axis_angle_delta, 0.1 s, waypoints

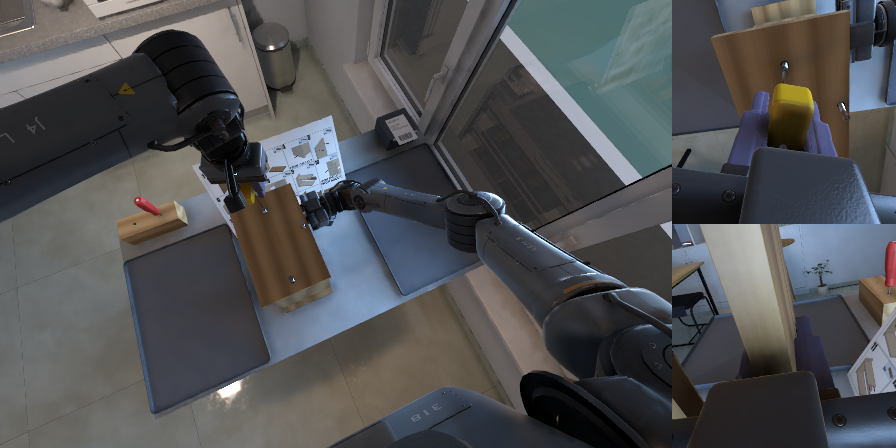R 505 11 221, 0 100 1, 100 0 0, 20. L 506 30 447, 0 0 -100, -35 -94 0, 26. Base. Camera 209 -21 963, 30 -13 -94, -40 -92 0

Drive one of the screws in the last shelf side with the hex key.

right position: 0.0 0.0 0.0; rotation: -0.62 -0.61 0.50 0.5; gripper: 0.0
left position: -0.1 0.0 -0.4; gripper: 0.0
base: 0.1 0.0 0.0
